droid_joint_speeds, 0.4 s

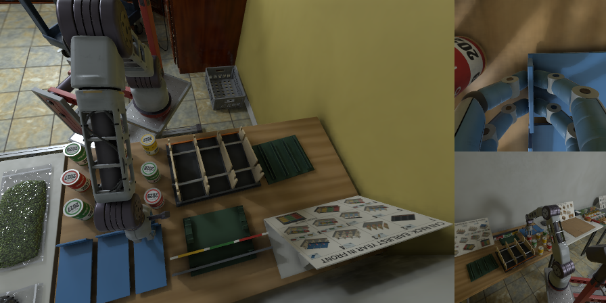R joints 62 32 96 0 52 -6, 595 -508 829, 0 0 -100, 56 -83 0, 0, tips 18 -6 146, 18 8 146, -18 8 146, -18 -6 146. Torso joints 261. Base. Camera 791 -529 1561, -6 47 -88, 93 34 12

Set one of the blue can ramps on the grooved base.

[0.00, -0.14, -0.14, 0.00, 0.28, 0.00, 1.00, 0.000, 0.000, 0.000, 0.000, 0.000, 0.000, 0.000, 0.000, 0.000, 0.000, 0.000, 0.000, 0.000, 0.000, 0.000, 0.000]
